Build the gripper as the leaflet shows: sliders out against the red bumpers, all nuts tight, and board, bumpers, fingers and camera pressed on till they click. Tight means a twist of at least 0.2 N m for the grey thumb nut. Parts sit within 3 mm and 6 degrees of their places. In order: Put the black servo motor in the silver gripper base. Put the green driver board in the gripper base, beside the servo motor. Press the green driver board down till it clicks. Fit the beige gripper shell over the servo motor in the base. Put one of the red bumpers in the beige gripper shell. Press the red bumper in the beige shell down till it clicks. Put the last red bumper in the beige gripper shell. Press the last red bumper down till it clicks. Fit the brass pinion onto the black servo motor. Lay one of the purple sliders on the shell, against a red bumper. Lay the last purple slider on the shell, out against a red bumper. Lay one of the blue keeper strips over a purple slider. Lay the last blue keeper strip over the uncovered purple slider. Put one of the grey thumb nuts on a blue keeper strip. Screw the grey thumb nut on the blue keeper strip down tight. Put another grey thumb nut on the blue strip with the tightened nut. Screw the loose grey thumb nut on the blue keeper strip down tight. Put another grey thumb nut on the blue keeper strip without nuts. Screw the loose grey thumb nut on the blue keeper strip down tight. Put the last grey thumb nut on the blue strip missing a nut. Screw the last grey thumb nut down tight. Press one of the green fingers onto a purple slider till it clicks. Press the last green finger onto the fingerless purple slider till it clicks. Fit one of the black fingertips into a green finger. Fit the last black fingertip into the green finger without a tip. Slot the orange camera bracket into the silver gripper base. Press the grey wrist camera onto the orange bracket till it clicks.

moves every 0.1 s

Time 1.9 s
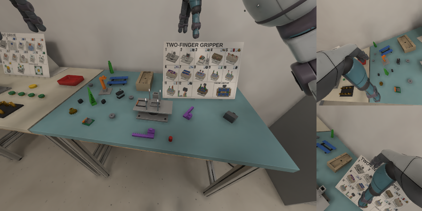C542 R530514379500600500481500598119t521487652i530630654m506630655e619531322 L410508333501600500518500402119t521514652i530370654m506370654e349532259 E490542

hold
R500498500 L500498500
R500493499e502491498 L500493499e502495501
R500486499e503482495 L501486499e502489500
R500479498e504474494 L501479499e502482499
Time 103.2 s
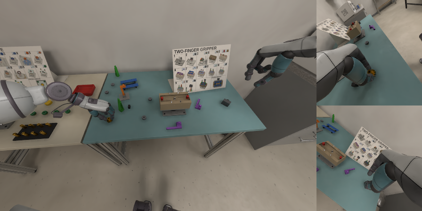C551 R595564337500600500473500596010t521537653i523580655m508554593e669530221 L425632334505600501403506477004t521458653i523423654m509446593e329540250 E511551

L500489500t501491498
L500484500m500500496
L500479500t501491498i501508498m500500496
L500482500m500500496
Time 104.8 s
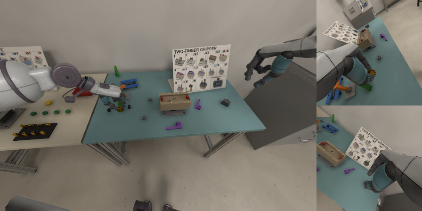C551 R595565338500600500473500596010t521537653i523580655m508554593e669530221 L449611341505600501406505466003t521457653i524424654m509444579e333540265 E511551

L555483512501493500500
L554484513501493500500
L554485513500493500500
L554487513500493500500
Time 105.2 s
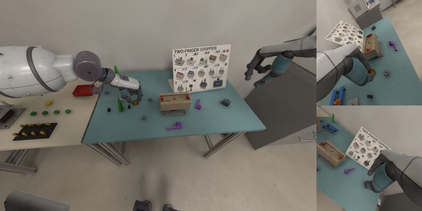C551 R595564337500600500473500596010t521537653i523580655m508554593e669530221 L471604346504600501410504457003t521457653i524424654m509444579e343538286 E511551

L555488513501493500500e535496551
L556489513501493500500e538495550
L556490513501493500500e543495549
L556492513501493500500e544497546
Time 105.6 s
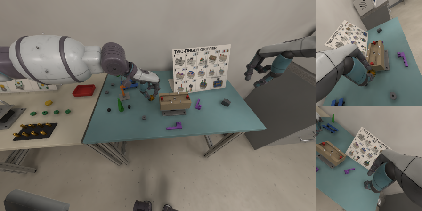C551 R595564337500600500473500596010t521537653i523580655m508554593e669530221 L493600351503600501414503448003t521457653i524424654m509444579e359537307 E511551

L555495513500493500500e548499544
L553499513500494499500e548501539
L549503512501494500500e545503534
L540508510501495500500e538506526
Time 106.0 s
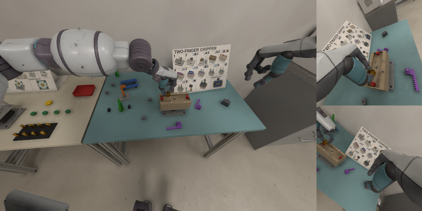C551 R595565337500600500473500596010t521537653i523580655m508554593e669530221 L514599357503600501419503441003t521457653i524424654m509444579e378537324 E511551

L531512507501496500500e530508519
L519515504500497499500
L510516502500497499500
L503511501
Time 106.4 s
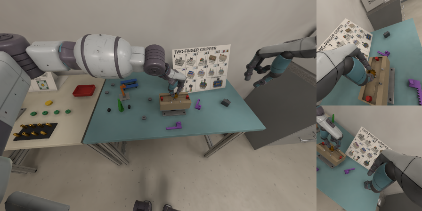C551 R595565338500600500473500596010t521537653i523580655m508554593e669531221 L524605359503600501423503437003t522457653i524424654m509444579e387540330 E511551

hold
L500500500501500500500
L500500500
hold
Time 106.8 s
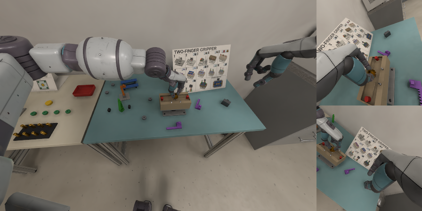C551 R595565338500600500473500596010t521537653i523580655m508554593e669531221 L524606359503600502423503436003t522457653i524424654m509444579e388541330 E511551

hold
L499501501500501500500
L499502501
L500504500
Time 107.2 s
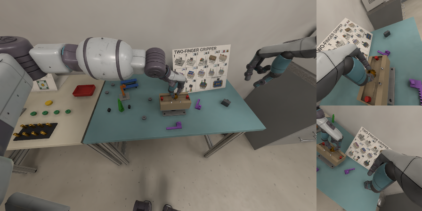C551 R595565338500600500473500596010t521537653i523580655m508554593e669531221 L524607359503600502422503437003t522457653i524424654m509444579e388542330 E511551

L500505500
L500505500
L500503500
L500502500t503492498
